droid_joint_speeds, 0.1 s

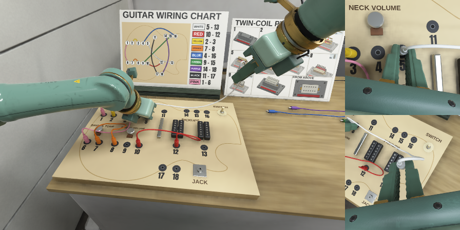R joints 134 50 -102 112 -103 75 -172, 544 -158 221, 47 33 -82, 58 -81 0, 10. L joints 100 33 -94 102 79 -75 79, 613 89 41, 55 -19 -82, -33 -94 0, 10. Torso joints 247. Base. Head 0 41. Camera 189 0 410, 75 0 -66, 0 -100 0

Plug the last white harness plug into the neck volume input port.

[0.00, 0.00, 0.00, 0.01, 0.00, 0.00, 0.01, 1.00, 0.03, 0.01, 0.01, 0.01, 0.04, -0.03, 0.00, 1.00, 0.001, 0.000, 0.000, 0.00, 0.00, 0.00]
